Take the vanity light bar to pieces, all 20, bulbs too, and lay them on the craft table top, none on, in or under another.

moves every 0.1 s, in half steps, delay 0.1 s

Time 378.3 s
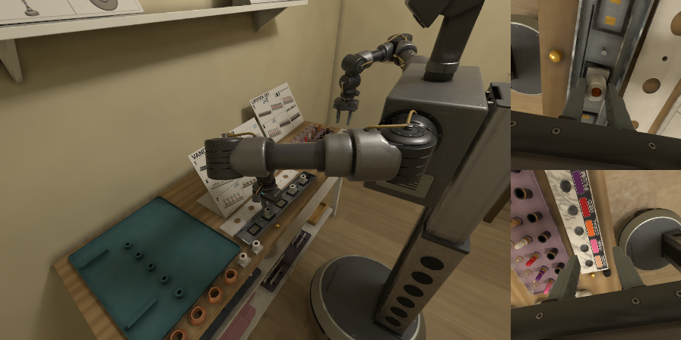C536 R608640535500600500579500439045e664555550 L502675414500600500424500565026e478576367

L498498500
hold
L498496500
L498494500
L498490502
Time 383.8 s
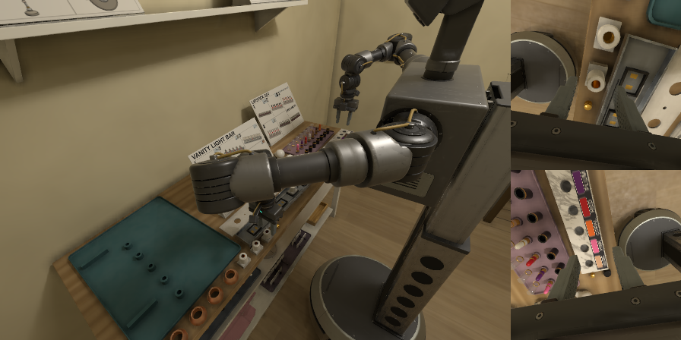C536 R608640535500600500579500439045e664555550 L499668387500600500422500563050e478571337

L477420456498498500517
L472428446
L470438438500496500514e530462418
Re500500500 L470444436
L474446442500498500505e535468430
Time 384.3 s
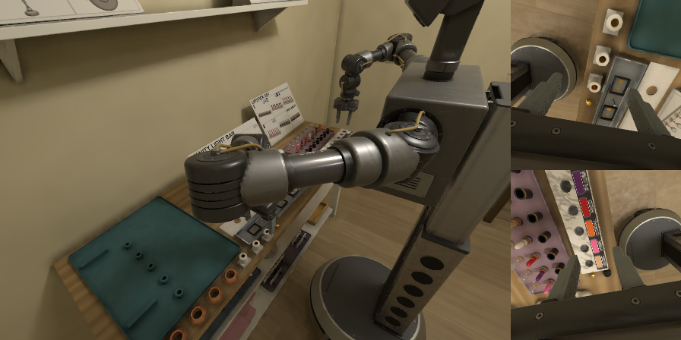C536 R608640535500600500579500439045e664554550 L493650375500600500421500562095e483559320

L479460454498498500500
L484470473498498500500
L491486487
hold
hold
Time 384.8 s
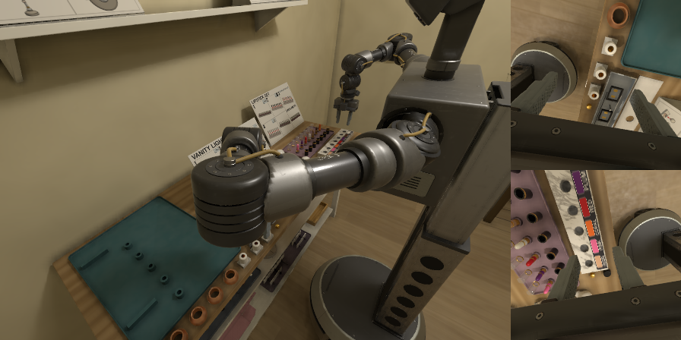C536 R608640535500600500579500439045e664555550 L488640365500600500420500561100e489555307

hold
hold
R493502489
R482508477
R463514459
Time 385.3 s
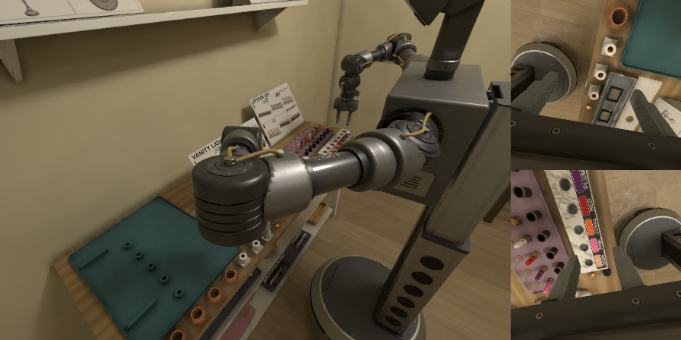C536 R607641533500600500579500439045e663554550 L488640365500600500420500560100e489555308

R448520444
R438522432
R435522427500502500500
R433522427e380496490
R431524427498502500503
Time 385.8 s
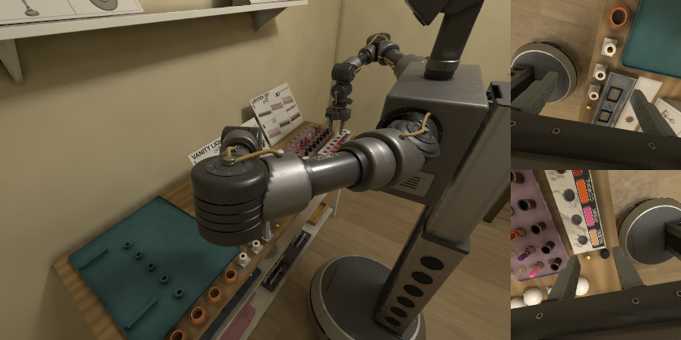C536 R593646518500600501579500438045e641554552 L488640365500600500420500560100e489555308

R431524427
R431522425500502502496
R435520427500502502500e388508460
R437522428
R437522426
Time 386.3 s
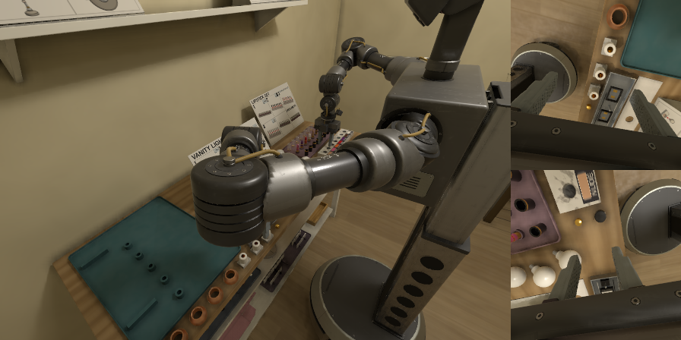C536 R576652500500600500578500437043e610555545 L488640365500600500420500560100e489555308

R435524423500502500500
R435524427
R435526431e418520438
R438524438500502502500
R446524442
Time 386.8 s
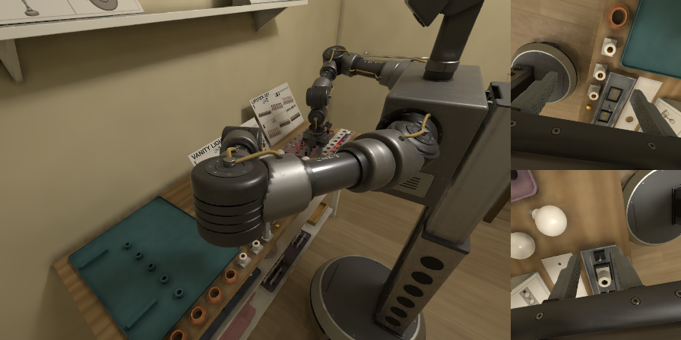C536 R559658481500600500577500436043e586560530 L488640365500600500420500560100e489555308

R454524447
R461530451
R465528458500502500500
R469526462
R476516470
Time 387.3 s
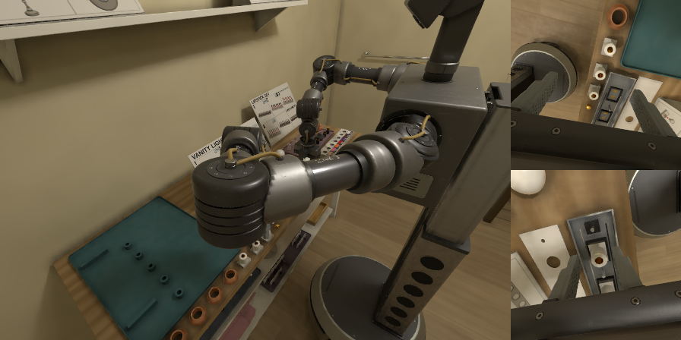C536 R548665469500600500576500435043e573567517 L488640365500600500420500560100e489555307

R483510481
R491504491
hold
hold
hold
R502502500500500502503
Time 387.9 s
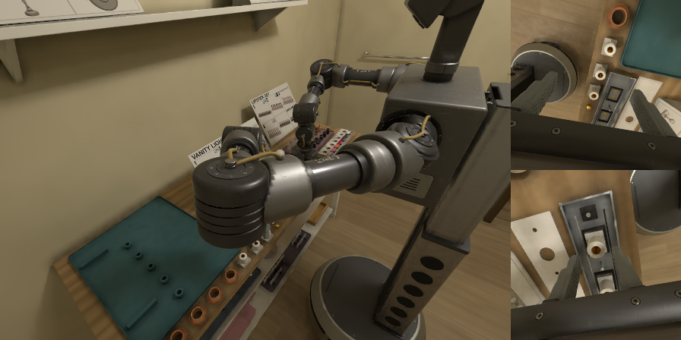C536 R545667465500600500576500435043e569570513 L488640365500600500420500560100e489555307

R504508502500500500497
R504518502e500508500
R504526502500500500496 Le500492502
R502528500
R500522502
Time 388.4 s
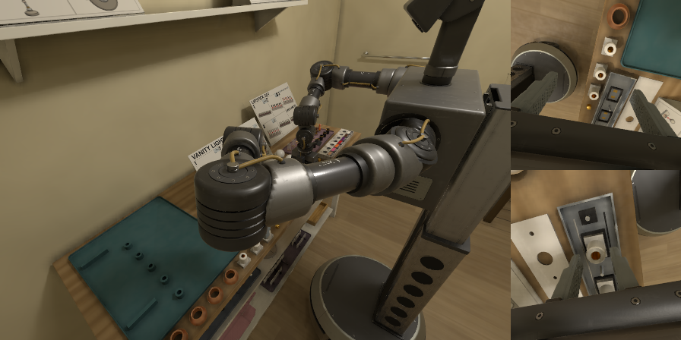C536 R546671465500600500576500435038e569572513 L488640365500600500420500560100e490556307

R504524500
R500514500
hold
hold
hold
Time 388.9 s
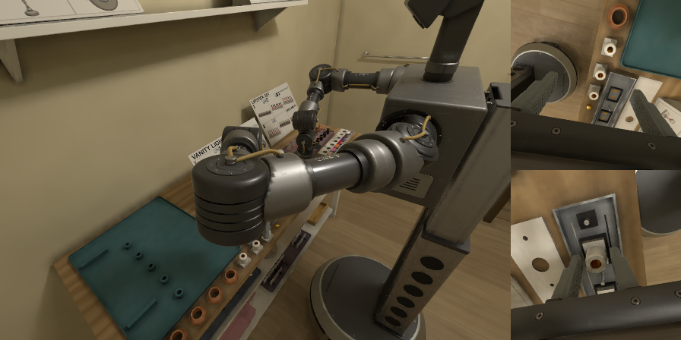C536 R546675466500600500576500435038e569575512 L488640365500600500420500560100e489554308

R500500500498500500495
hold
R500500500500500500495
R500500500500500500504
R500500500500500500504
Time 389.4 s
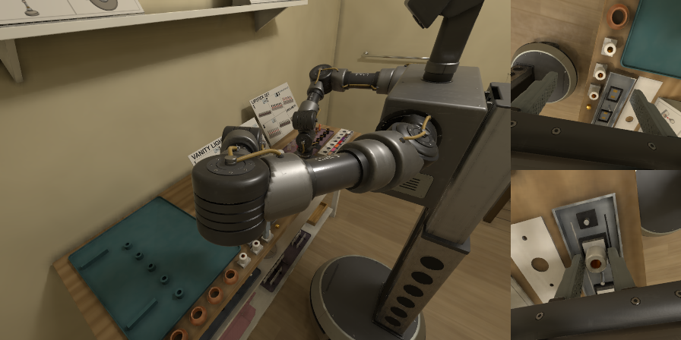C536 R546675466500600500576500435033e569575513 L488640365500600500420500560100e489554308

hold
R502500500500500500495
hold
R500500500500500500495
R500500500500500500504
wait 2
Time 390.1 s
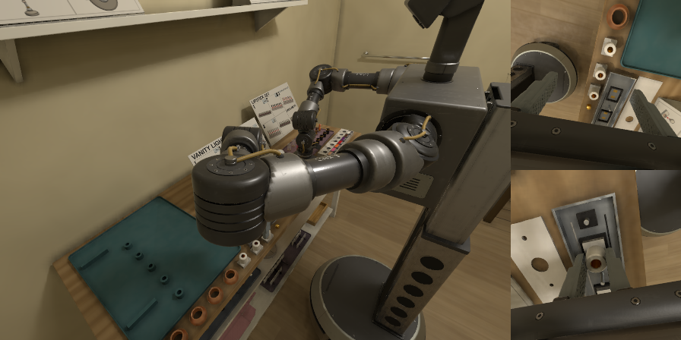C536 R546675465500600500576500435026e569575513 L488640365500600500420500560100e489554308

R502498500
R502496500
hold
R502494498
R500492498
R500488498
R500484498
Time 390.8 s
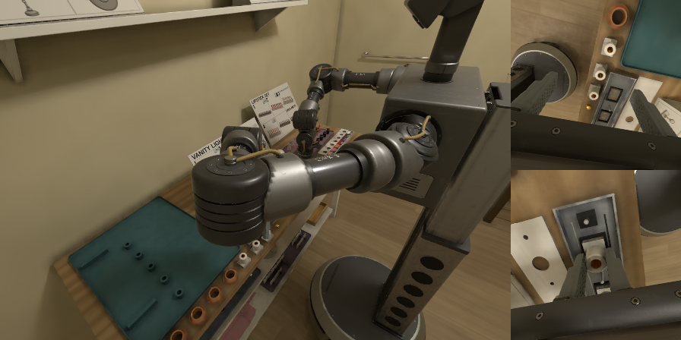C536 R546674465500600500576500435026e569574513 L488640365500600500420500560100e489554308

R500480500
R500478500
R500476500
R500474502
R500476502
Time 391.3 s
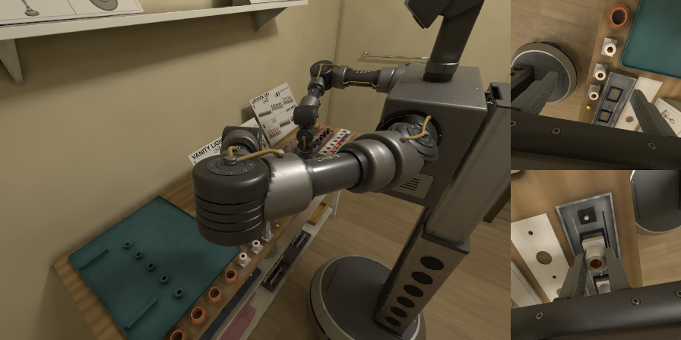C536 R546669465500600500576500435026e569570513 L488640365500600500420500560100e489554308

R502480502
R502486500
hold
hold
R500500500
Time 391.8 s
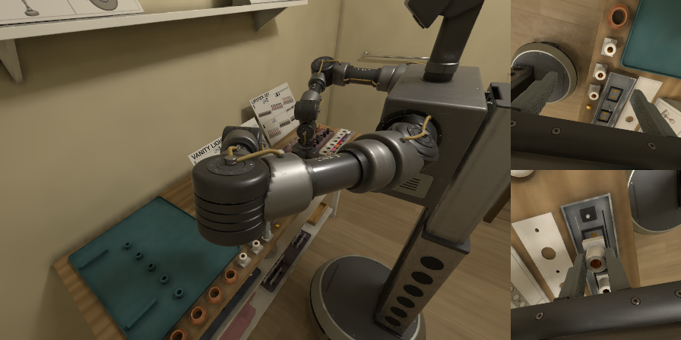C536 R546665465500600500576500435026e570567514 L488640365500600500420500560100e489554308

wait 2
R508500507
R515498515
R528498528
R537498539500498500500
R547498545
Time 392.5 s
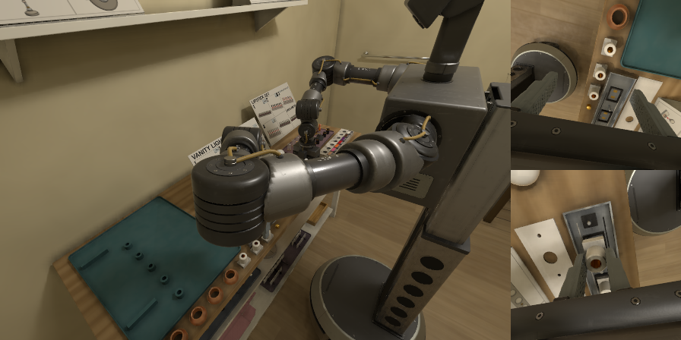C536 R549664468500600500576500435026e572567517 L488640365500600500420500560100e489554308

R549500545500498500500
R551502548e541492543
R549502547500498498500 Le498500500
R547500547
R549500547500498500500
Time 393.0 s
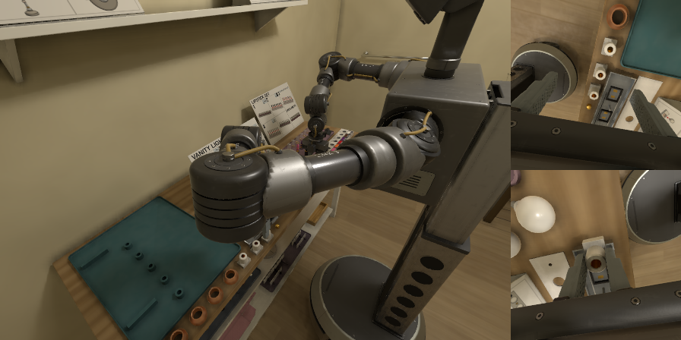C536 R561664480500600500577500437026e583566528 L488640365500600500420500561100e489553308

R547494547
R549498547500498500500
R545502543
R540506537502496500500
R526514524
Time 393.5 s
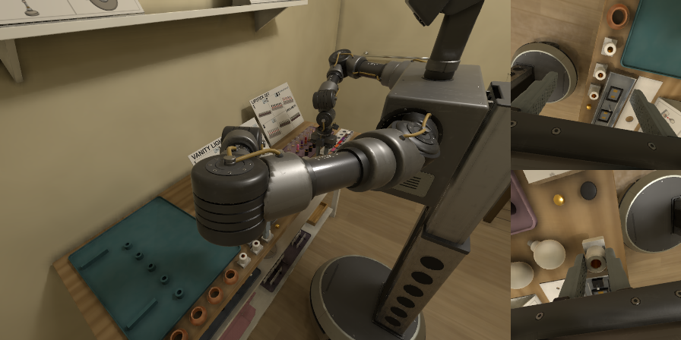C536 R573664492500600499578500438026e598566539 L488640365500600500420500560100e489554308

R515520513
R506526506
R502530502
R500528500e496518498
R500526500
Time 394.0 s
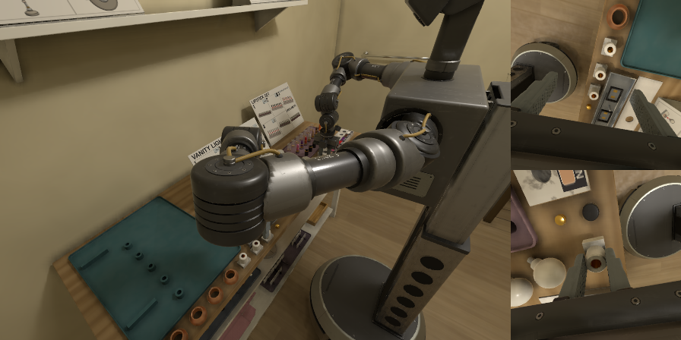C536 R577670495500600500579500439026e602571542 L488640365500600500420500560100e489554308

R500522498
R500522498
R498514498
R498510500
R500506502
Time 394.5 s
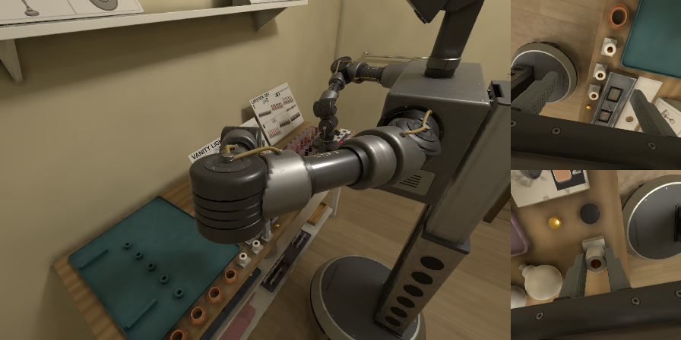C536 R577675495500600500579501439026e601575541 L488640365500600500420500560100e489554308

R500504502
hold
hold
R500500500500500500515
R500500500500500500510
hold
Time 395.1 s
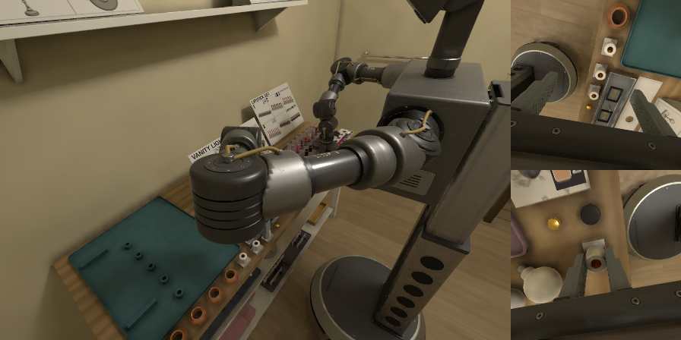C536 R576676495500600500579500439026e601575541 L488640365500600500420500560100e489554308

hold
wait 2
R500494500
R500488498
R498478498500500500505
R494470494500500500503
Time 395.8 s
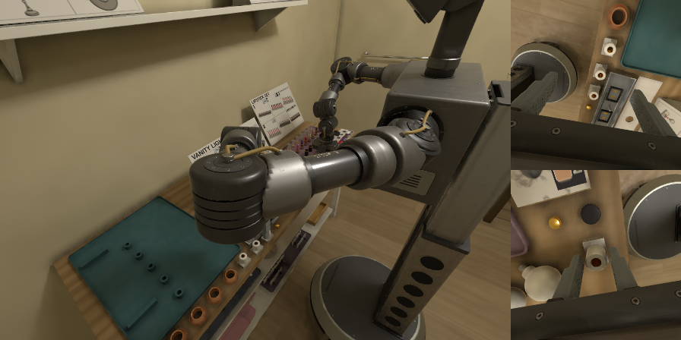C536 R576675495499600500579501439036e601575541 L488640365500600500420500560100e489554308

R485466483
R474468470
R463476459500502500500
R453482453
R448490446500502498500
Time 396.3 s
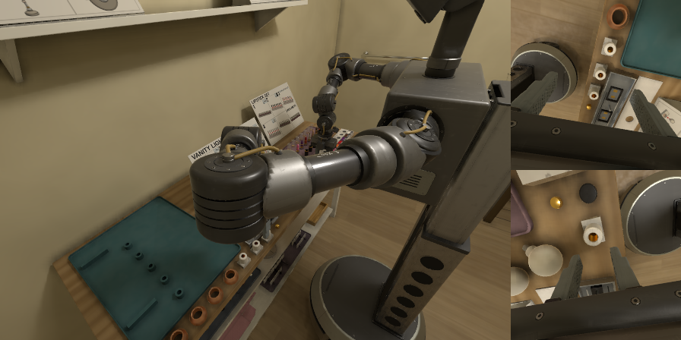C536 R572668490499600500579501439039e595569538 L488640365500600500420500560100e489554308

R444496444e435494447
R446500444498502500505 Le500500500
R444500442
R446502440500502500500
R440498442e444496438
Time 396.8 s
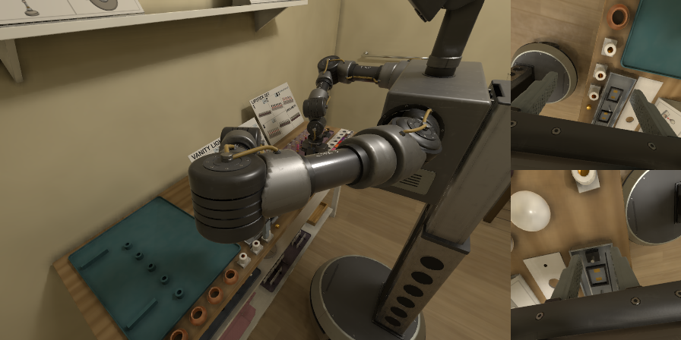C536 R558667476500600500578500437040e579570525 L488641365500600500420500560100e489554308

R442502440500502500497
R442502440
R442498440500502502500
R444500440
R446498442500502502500
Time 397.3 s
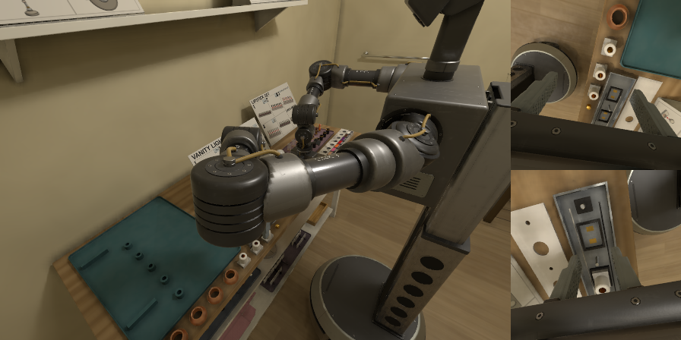C536 R543667461500600500577500436041e567570509 L488640365500600500420500560100e489554308

R452498447500502500500
R463498459e477496452
R474498476 Le498494502
R487498491
R496498498
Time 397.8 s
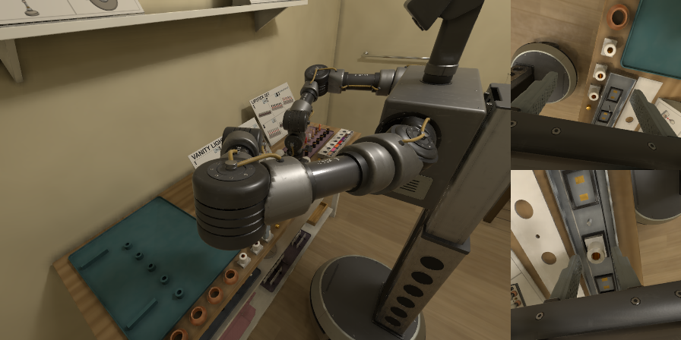C536 R532667449500600500576500435041e559571495 L488641365500600500420500560100e489555307

hold
hold
L500500500
R500502500
R500506500
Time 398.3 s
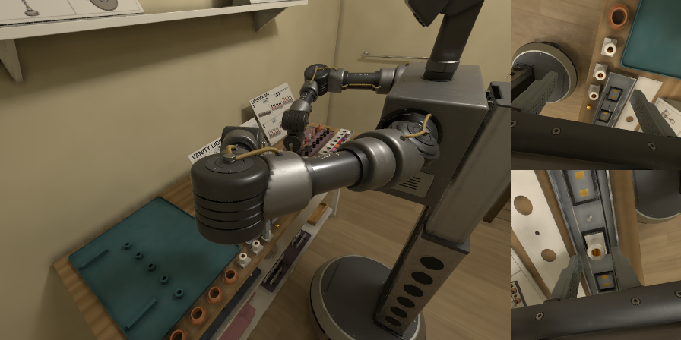C536 R531667449500600500576500435041e559570495 L488640365500600500420500560100e489554308

R500514500500500500503
R500520500
R500526500
R502528500500500500494
R502526500
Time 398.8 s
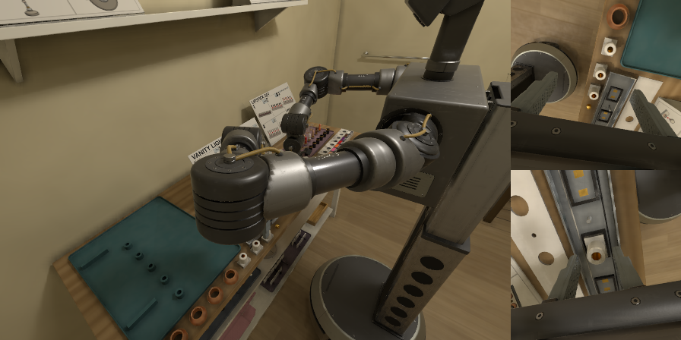C536 R531671449500600500576500435044e559573494 L488640365500600500420500560100e489554308

R502518500
R502510498
hold
R500500500
hold
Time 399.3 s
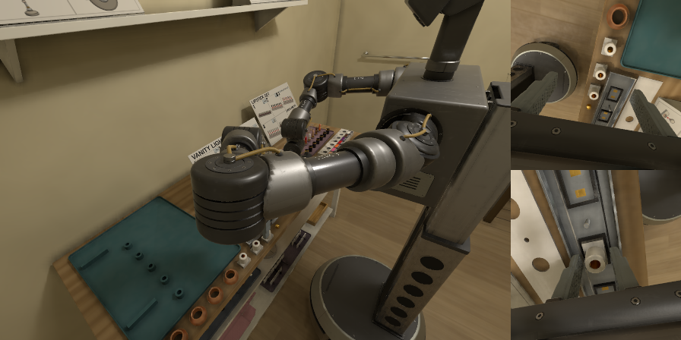C536 R531675448500600500576500435038e559576494 L488640365500600500420500560100e489554308

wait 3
R500500500500500500495
hold
R500500500500500500495
R500500500500500500495
hold
R502500500500500500495
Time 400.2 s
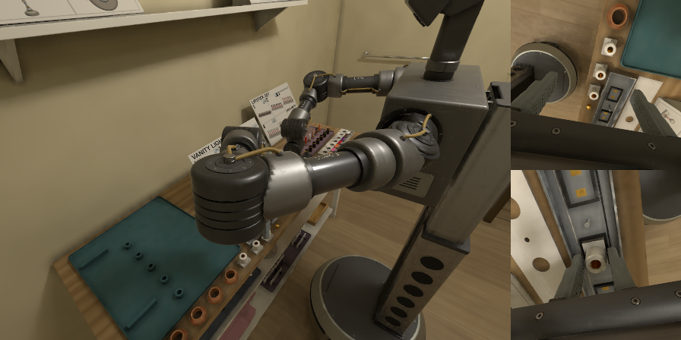C536 R531675448500600500576500435028e559576494 L488640365500600500420500560100e489554308

hold
R500500500500500500495
hold
R500500500500500500495
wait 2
R502498500
R502496500
R500494500
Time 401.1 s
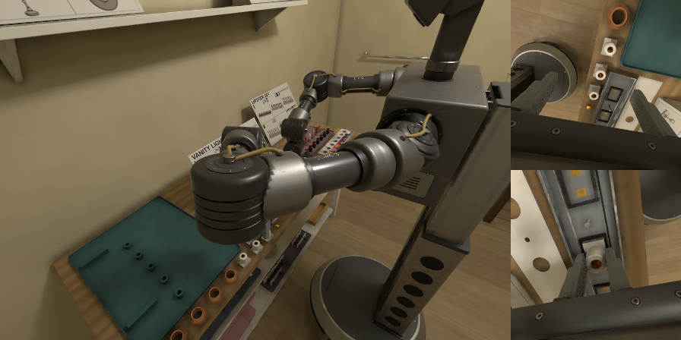C536 R531675448500600500576500435026e559576494 L488640365500600500420500560100e489554308

R500492500
R500492500
R500492500
R500488500
R500482500
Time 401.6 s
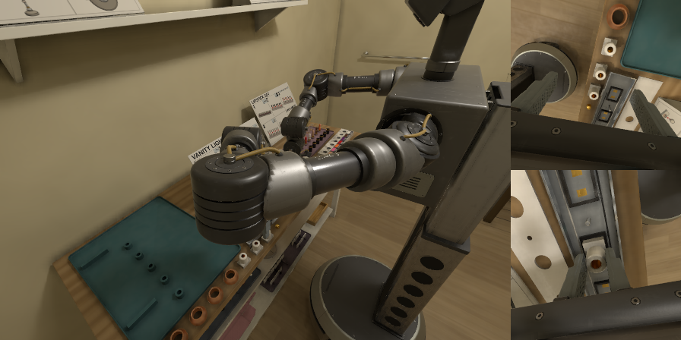C536 R531673448500600500576500435026e559575494 L488640365500600500420500560100e489554308

R500476500
R500474500
R500474500
R502476500
R502480502
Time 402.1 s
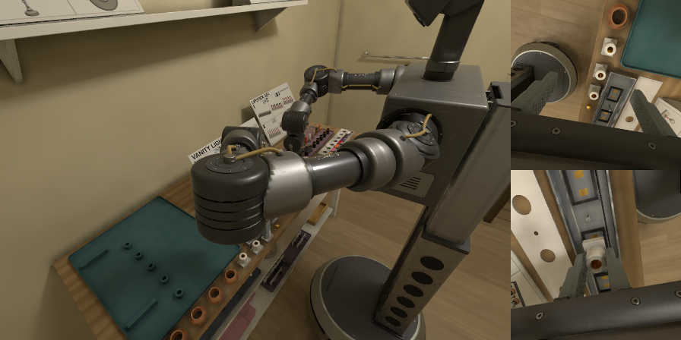C536 R531667448500600500576500435026e559571495 L488640365500600500420500560100e489554308

R500488502
R500494500
hold
hold
hold
R508498507
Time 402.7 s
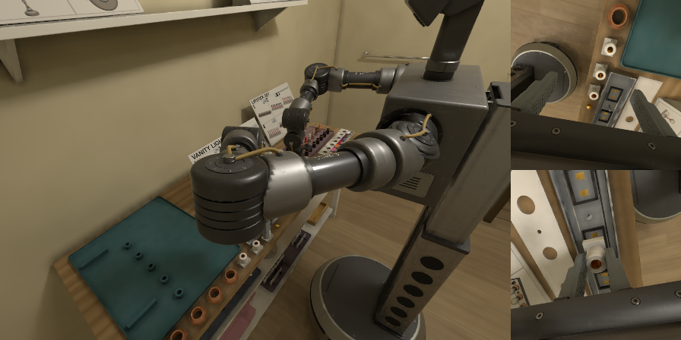C536 R531665448500600500576500435026e559569495 L488640365500600500420500560100e489554308

R515498513
R528498524
R540500533
R547500543500498500500
R551502548
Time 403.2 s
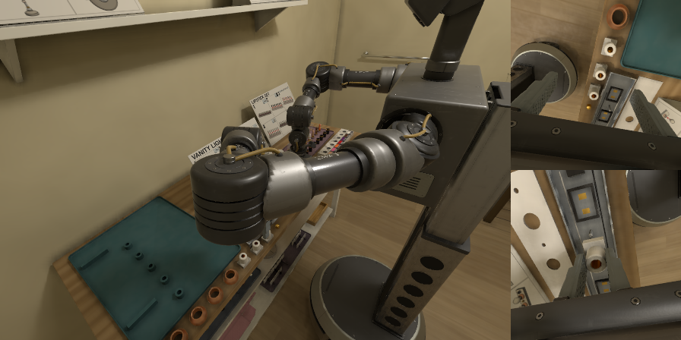C536 R537664454500600500576500435026e562569501 L488640365500600500420500560100e489554308

R551500548500498500500
R551498548
R545496545500498500500
R543498547
R543498547500498498500
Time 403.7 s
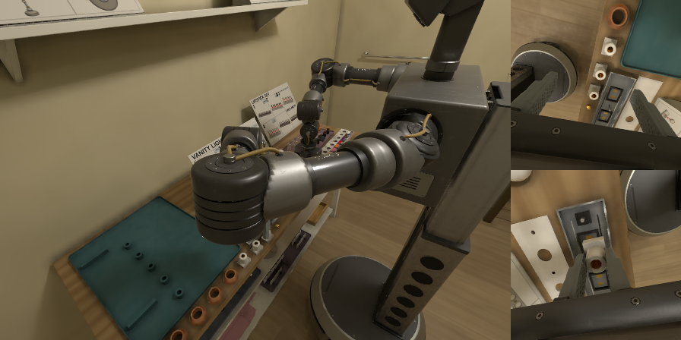C536 R550664466499600500577501437026e570569515 L488640365500600500420500560100e489554308

R547498549500498498500
R549498549500498500500
R549498547500498500500
R547502545500498500500e540480537
R541506539
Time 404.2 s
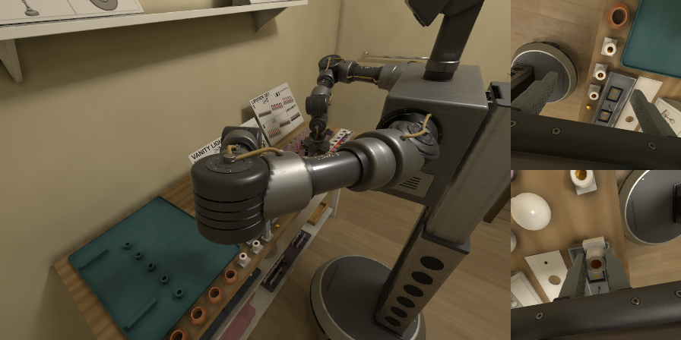C536 R562664478500600500578500438026e582568527 L488640365500600500420500560100e489554308

R530512530500498500500
R519520517
R509526511
R502528504
R500528498
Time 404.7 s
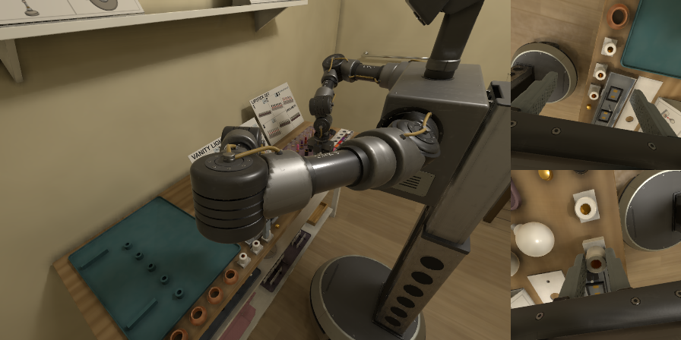C536 R567669484500600500579500439026e588569533 L488640365500600500420500560100e489553308

R500526498
R500522498
R500520500
R500516500
R500512500
